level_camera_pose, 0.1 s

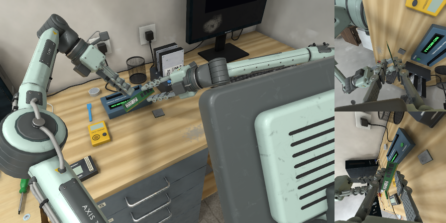R -73 444 577, -82 49 31, 39 86 -32, 29. L -146 407 548, 60 80 3, -65 46 61, 22. Camera 579, -3 68 73, 100 4 0
R482611394418549531539586468029 L463602387560580503435546561022

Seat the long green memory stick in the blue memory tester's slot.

R482611394418549531539586468020 L464603389562579504433550555022
